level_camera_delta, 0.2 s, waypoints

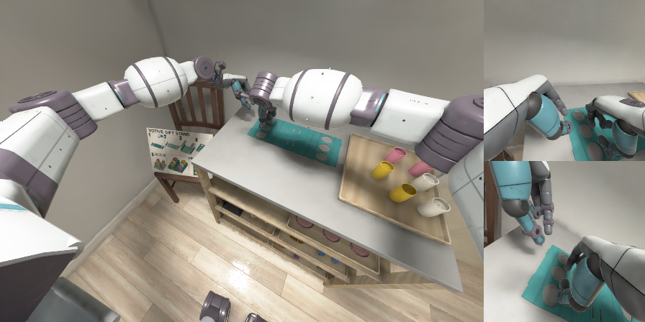R 112 487 601, 0 100 0, 49 0 87, 10, tips 24 37 133, 26 79 135, 8 54 93. L 38 427 679, 56 77 -31, -48 -1 -88, 7, tips 22 -36 153, 24 -72 155, 8 -54 93. Base. Head 22 52. Camera 1376, 0 79 61, 100 0 0

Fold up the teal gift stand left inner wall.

R500500500500500500499t500500500i500500500m500500500 L500500500500500500494t499496500i500502500m500500500 B500500500 E499500
